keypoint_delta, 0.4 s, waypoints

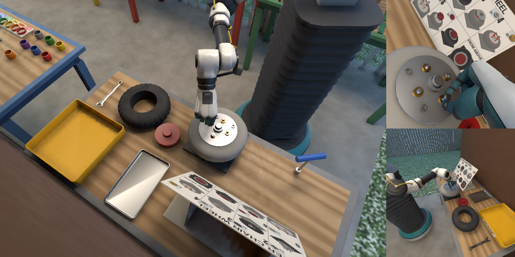R 53 746 475, 0 100 0, 0 0 -100, 1, tips 14 35 124, 16 58 125, 7 45 63, -11 43 56, -22 42 51. Base. Camera 887, -1 86 51, 100 1 0

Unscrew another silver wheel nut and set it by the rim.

R500490500499501495501501505t502514495i502488496m500500500r500500500l501499501 B500500500
